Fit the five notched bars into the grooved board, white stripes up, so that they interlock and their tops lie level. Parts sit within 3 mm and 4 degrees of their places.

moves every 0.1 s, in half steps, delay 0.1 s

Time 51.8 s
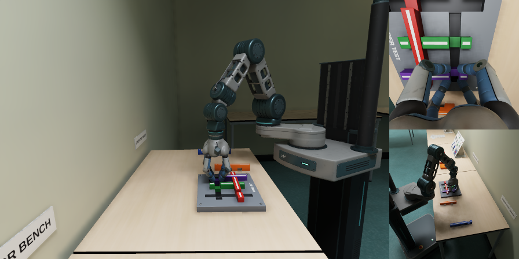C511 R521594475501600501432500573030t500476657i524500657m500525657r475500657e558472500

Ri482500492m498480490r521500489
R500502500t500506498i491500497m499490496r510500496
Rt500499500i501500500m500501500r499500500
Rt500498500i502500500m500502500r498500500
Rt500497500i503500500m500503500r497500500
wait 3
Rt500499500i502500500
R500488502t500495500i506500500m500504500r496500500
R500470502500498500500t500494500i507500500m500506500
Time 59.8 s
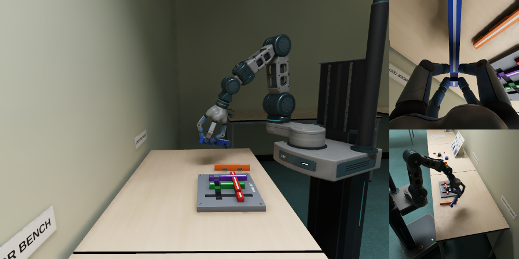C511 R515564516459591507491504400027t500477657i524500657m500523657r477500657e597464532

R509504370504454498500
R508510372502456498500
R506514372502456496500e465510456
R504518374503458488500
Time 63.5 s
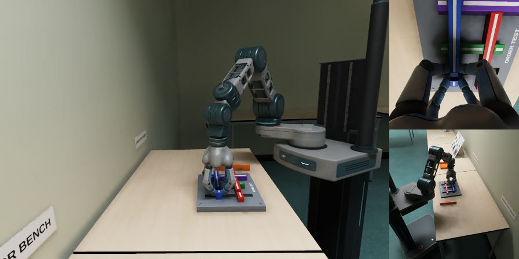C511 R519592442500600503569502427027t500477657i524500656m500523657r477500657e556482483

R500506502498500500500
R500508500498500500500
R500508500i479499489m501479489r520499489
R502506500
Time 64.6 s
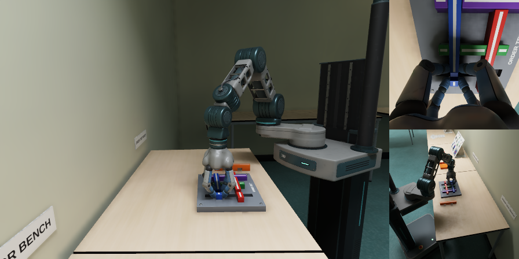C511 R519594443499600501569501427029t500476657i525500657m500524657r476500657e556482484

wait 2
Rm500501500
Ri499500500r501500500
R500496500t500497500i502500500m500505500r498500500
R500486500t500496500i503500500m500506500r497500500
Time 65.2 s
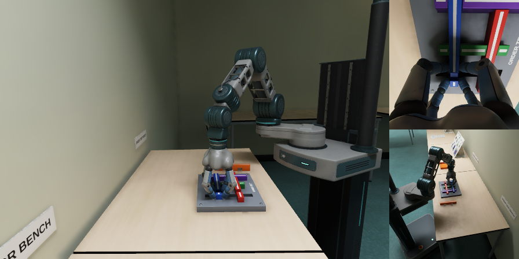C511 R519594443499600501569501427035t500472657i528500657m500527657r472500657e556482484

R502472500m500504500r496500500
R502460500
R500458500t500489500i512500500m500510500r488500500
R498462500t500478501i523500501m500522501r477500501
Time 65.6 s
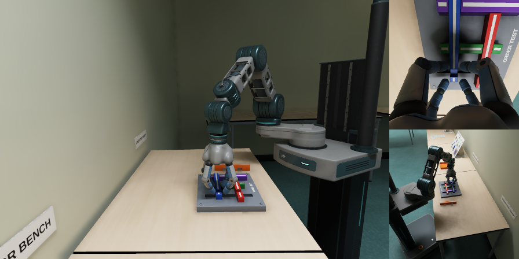C511 R520589443499600500569501427044t500469657i531500657m500532657r469500657e557480486

R500474500t500474500i527500500m500526500r473500500
R500488500m500519500r481500500
hold
Ri504500500r496500500
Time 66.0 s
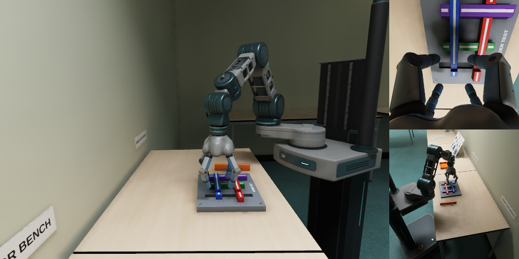C511 R520583443499600500569501427089t500445658i553500658m500553658r447500658e559477488

Rm500502500
Rt500498501i504500501m500502501r496500500
Rt500491502i513500501m500510502r487500501
Rt500481502i537500497m500521502r463500497
Rt500475501i550500488m500524501r449500488
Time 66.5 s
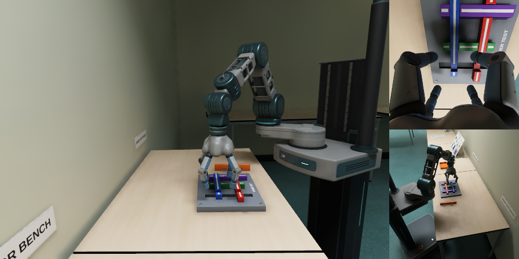C511 R519583443499600501569501427106t500437658i564500658m500562658r437500658e559477488

Rt500477498i545500484m500524498r455500484
Rt500485498m500516498
Ri513500491m500509498r487500491
Ri509500493r492500493
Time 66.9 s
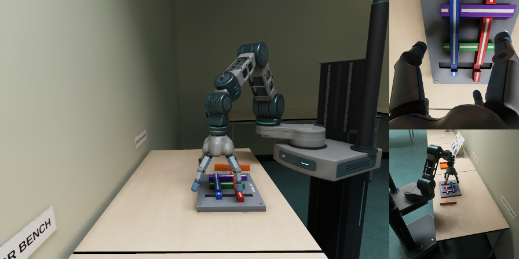C511 R519583443499600501569501427160t500409658i615500646m500590658r385500645e559477488

Rr494500495
R500492502500502500500t500511500m500490500
R501476506500504502500t500512500m500488500
R506458517495508506500t500510499m500489500r499500499
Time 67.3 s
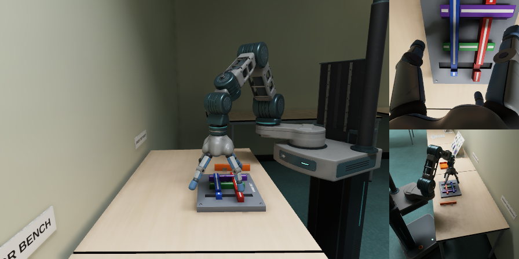C511 R519582443499600501568501427160t500409658i624500639m500591658r377500639e559477488

R514444536492514513500t500510499m500490499
R522438559487520525500t500511500m500489500
R531444580482526534500t500512500m500489500
R537454597482530538500t500512500m500488500
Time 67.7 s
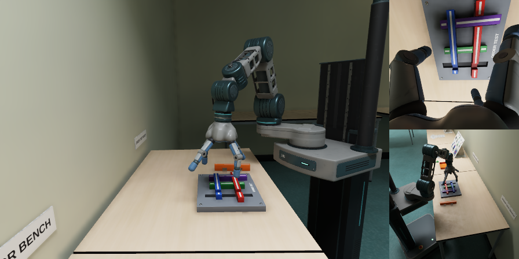C511 R522572450489599495561503420132t500425658i624500638m500576658r376500638e569470500

R540468607484534534500t500511500m500489500
R540484609489534523500t500512500m500489500
R538498609495536509500t500512500m500489500e572496573
R536510609498536496500t500512500m500488500
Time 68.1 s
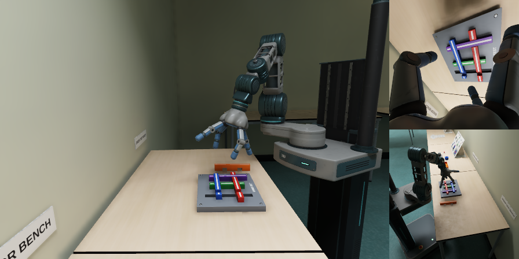C511 R528564469464593489542505409108t500438658i624500638m500564658r376500638e591463524

R536520607502536482500t500512500m500488500
R533532602503536470500t500512500m500488500
R529546598503534458500t500512500m500488500
R526554587499530458500m500487500
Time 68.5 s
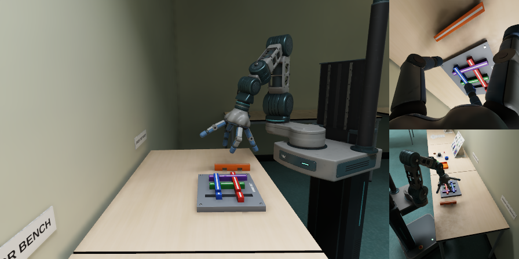C511 R536567492467594497516503401079t500453658i624500638m500551658r376500638e600463533

R518560570498524464500t500506500m500489500
R513556550497518473500t500504500m500494500
R509548531498512486500t500503499m500496499r500500501e460516494
R506538519499508494500t500501500m500498500
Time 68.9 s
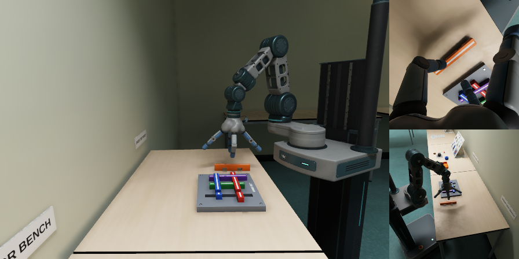C511 R542581510497600500495500400053t500464658i624500638m500536658r376500638e592465530

R505524511500504496500
R502514504
R500508502500502500500
hold
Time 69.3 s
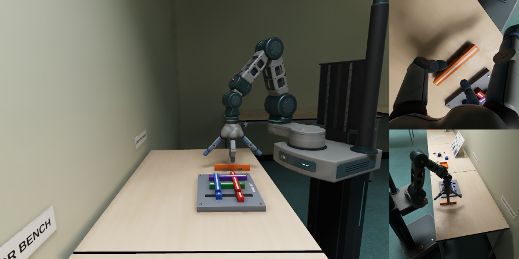C511 R543587513500600500491500400050t500465658i624500638m500534658r376500638e587467529

hold
hold
R500514500
R500528500t500506500m500494500
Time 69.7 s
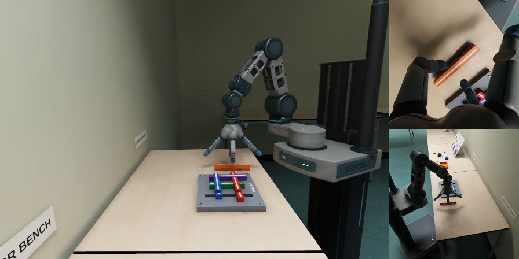C511 R543587513500600499490499401050t500465658i624500638m500534658r376500638e587467529

R500534500
R500532500t500506500m500494500
R500524500t500503499m500496499
R500516500t500507497i498500502m500489496r502500502
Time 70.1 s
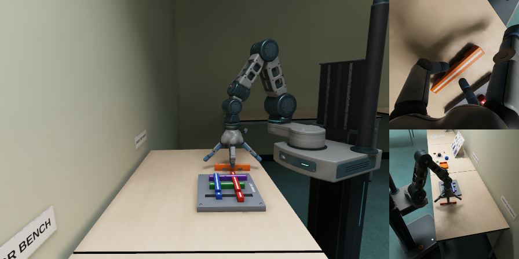C511 R543594513500600500490500401038t500472658i624500638m500528658r376500638e581469527

Rt500503499i500500499m500495498r501500500
R500502500t500505498i498500502m500492497r502500502
Rt500498502i501500499m500504502r499500499
hold
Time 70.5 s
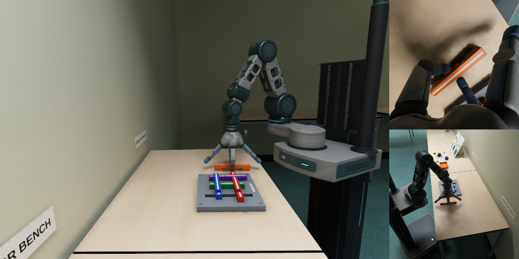C511 R543596513500600500490500401025t500477656i623500639m500521655r378500640e579470527

Rt500501502m500500503
Rt500504500m500497501
Rt500505500m500495500
Rt500505500m500494500
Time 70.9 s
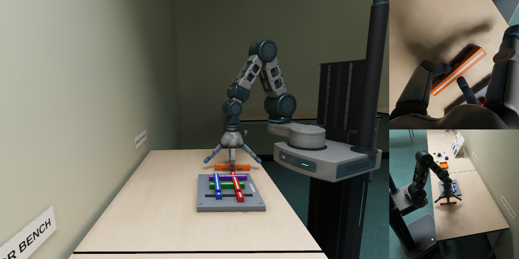C511 R543596513500600500490500401025t500478657i624500638m500522658r376500639e579470527

Rt500505500m500495500
Rt500505500m500495500
Rt500501499m500498499
Rt500505497i499500501m500492496r501500500
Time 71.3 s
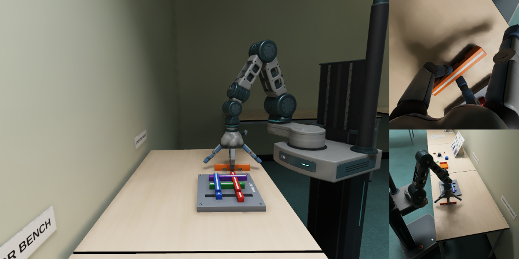C511 R543596513500600500490500401017t500482658i624500638m500518658r376500639e579470527

Rt500509495i496500504m500486492r504500504
Rt500511494i493500506m500482490r507500506
Ri493500506m500483491r507500505
Rt500510495i493500506r507500505
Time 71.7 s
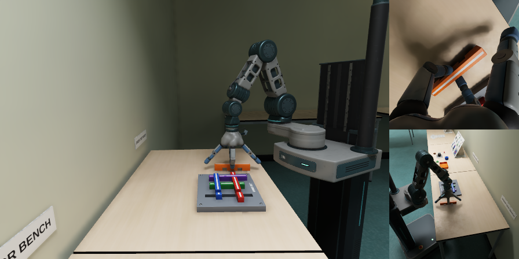C511 R543596513500600500490500401014t500483657i619500643m500517657r381500643e579470527

Ri493500505r507500505
Ri494500504r507500505
Ri495500504r507500505
Ri493500504r507500505
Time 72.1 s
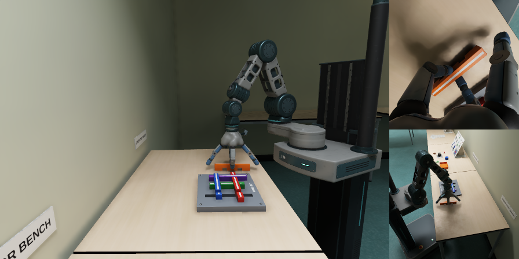C511 R543596513500600500490500401014t500483657i611500649m500517657r389500649e579470527

Ri494500504r507500504
Ri497500502r507500504
R500498500i496500502r504500502
R500482500i499500501r504500502
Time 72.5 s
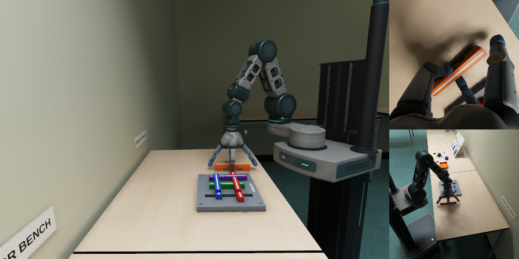C511 R543596513500600500490500401014t500483657i606500652m500517657r398500654e579470527

R500460498502500502500e541490513
R499436490501500506500i499500500r503500501
R496418477503498512500i503500498r503500501
R491410453503498525500
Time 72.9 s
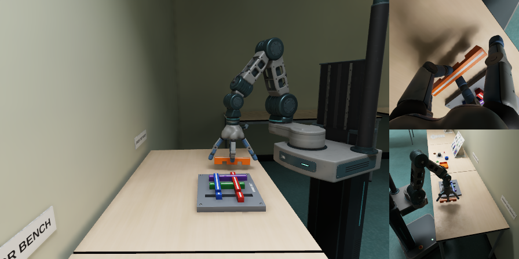C511 R542585512497600500490500401014t500483657i604500653m500517657r401500655e587467529

R488412428502498538500i499500500e578482519
R486426406495498542500
R484444392490496539500
R477466383487494525500i496500502
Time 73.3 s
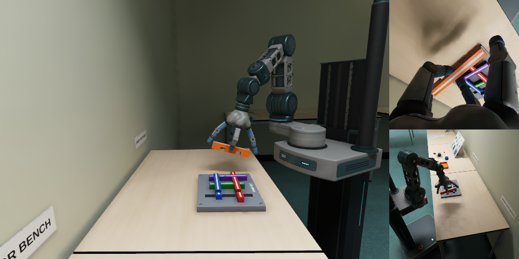C511 R540569499474596500492498400014t500483657i604500653m500517657r403500656e602463533

R473480378487494511500i495500502
R474496376489494495500
R471512378494496483500i496500502
R471532382502496468500
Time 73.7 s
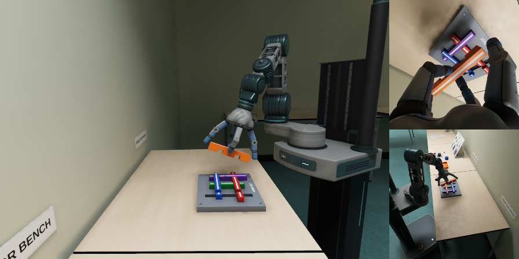C511 R534565469467594490496488401014t500483657i599500655m500517657r403500656e594464525

R472548388509496459500
R476558407512496463500
R484560432511498471500
R491552457508498481500e445546435
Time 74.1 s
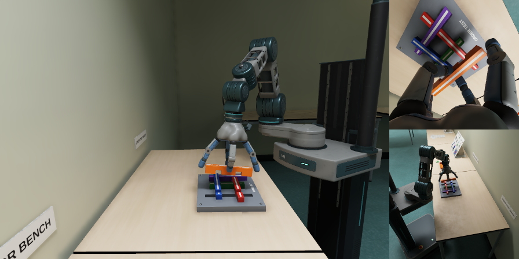C511 R529576448493600497496497400014t500483657i597500656m500517657r403500656e573471501

R493544473503498490500e466536460
R498532486
R497520492500500500500
R498510498500500500500
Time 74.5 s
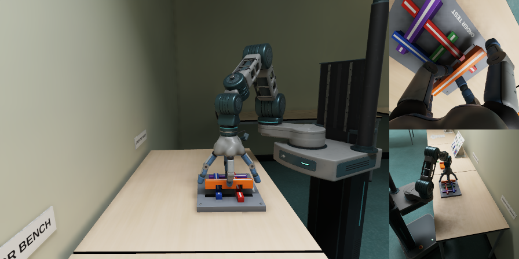C511 R528584442500600500496500400014t500483657i597500656m500517657r403500656e564478490

R500504500
hold
hold
hold
R500502500498500500500
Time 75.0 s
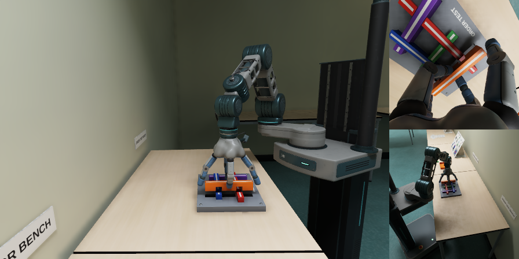C511 R528585442500600500496500400014t500483657i597500656m500517657r403500656e564479490

R500506502494500497500
R500510502
R500510500498500498500
R500510498498500498500
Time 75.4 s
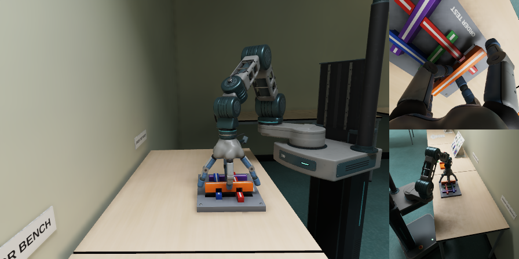C511 R528587442501600498496498400014t500483657i597500656m500517657r403500656e563479490

R500510500498500498500
R500510502500500498500
R500510500500500498500
R500510498
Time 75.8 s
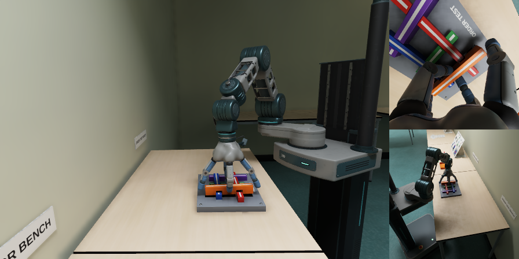C511 R528589442503600497496497400014t500483657i597500656m500517657r403500656e562480490

R500508500
R500506500
R498506502500500502500
R498506502
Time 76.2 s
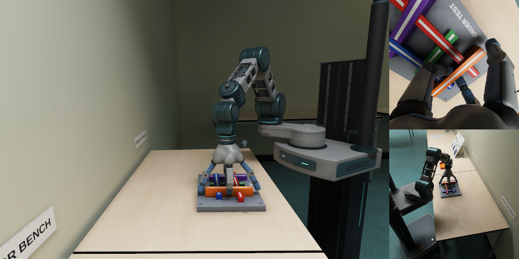C511 R528591442503600497496497400014t500483657i597500656m500517657r403500656e561481489

R500506500500500504500
R502506500
R502506500502500504500
R500508500
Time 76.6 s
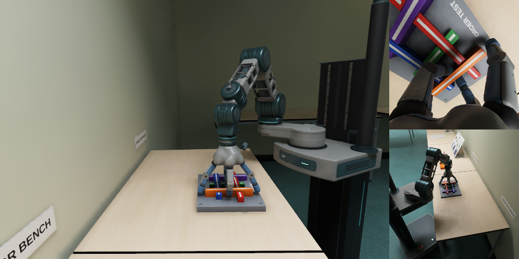C511 R528592442501600497496497400014t500483657i597500656m500517657r403500656e561481489

R500510500
R500508500
hold
hold
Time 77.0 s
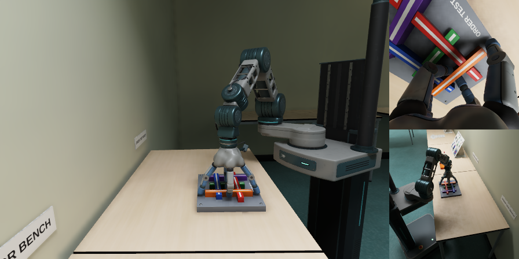C511 R528594442500600498496498400014t500483657i597500656m500517657r403500656e561482488

Rt500504498m500491496
Rt500501500m500501500
Rt500498500m500502500
Rt500497500m500503500
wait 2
Rt500498500m500501500
hold
R502492500t500495500i511500494m500504500r489500494
R502478500t500494501i515500491m500504500r485500492
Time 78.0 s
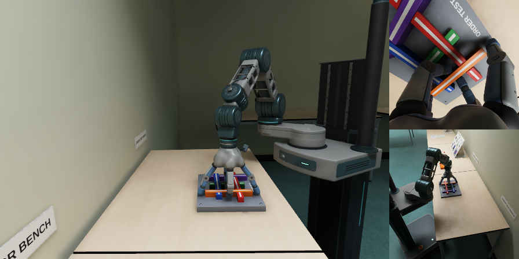C511 R528594442500600498496498400022t500479656i597500656m500520657r403500656e561482488

R502458500498500502500t500497501i515500491r485500491
R502438500498500504500i514500490r486500490
R509420505495500511500t500489500i511500492m500513500r487500490
R517408510487500523500t500477500i509500493m500524500r491500493
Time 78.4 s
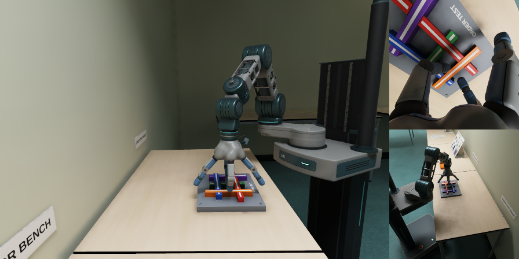C511 R529588442499600497496497400030t500474657i611500648m500524657r388500648e564478491

R526404517484500532500t500473500i506500495m500528500r494500495
R534404520482502536500i504500496
R536414520485502530500
R534426522489500523500
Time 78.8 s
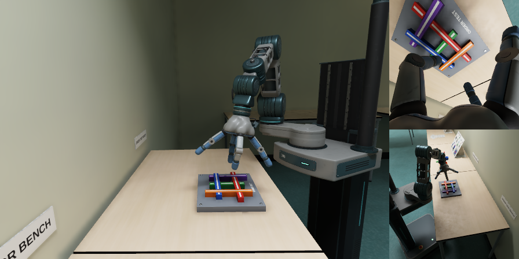C511 R533566445477596485498484401083t500448658i622500639m500550658r377500639e581467508

R528444517494500513500e544490553
R523462511i500500501
R513478508
R504492502500500500500i501500500
